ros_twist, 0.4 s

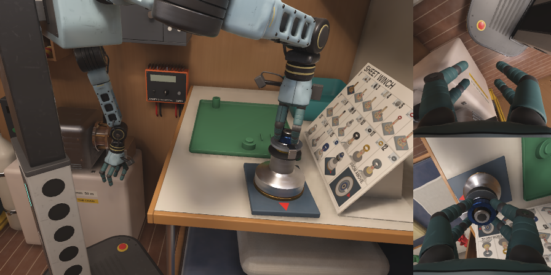R 337 -487 1046, 0 0 -100, 85 53 0, 25, tips 20 -21 129, 19 21 130, -19 23 130, -19 -25 130. L 159 202 575, -20 2 -98, -90 -40 17, 46, tips 19 31 131, 19 -31 131, -19 -31 131, -19 31 131. Base. Camera -208 -857 1358, 56 68 -47, 79 -61 5

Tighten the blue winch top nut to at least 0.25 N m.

right_twist: {linear: {x: -0.001, y: -0.001, z: 0.000}, angular: {x: 0.01, y: 0.02, z: -0.01}}
right_gripper: {position: 0.010}
right_thumb: {thumb_x: 0.000, thumb_y: -0.009, thumb_z: 0.006}
right_index: {index_x: 0.001, index_y: 0.016, index_z: 0.010}
right_middle: {middle_x: 0.001, middle_y: 0.018, middle_z: 0.011}
right_ring: {ring_x: 0.001, ring_y: -0.017, ring_z: 0.010}
left_twist: {linear: {x: 0.000, y: 0.000, z: 0.000}, angular: {x: 0.00, y: 0.00, z: 0.00}}
left_gripper: {position: 0.047}
left_thumb: {thumb_x: 0.000, thumb_y: 0.000, thumb_z: 0.000}
left_index: {index_x: 0.000, index_y: 0.000, index_z: 0.000}
left_middle: {middle_x: 0.000, middle_y: 0.000, middle_z: 0.000}
left_ring: {ring_x: 0.000, ring_y: 0.000, ring_z: 0.000}
cmd_vel: {linear: {x: 0.000, y: 0.000}, angular: {z: 0.000}}
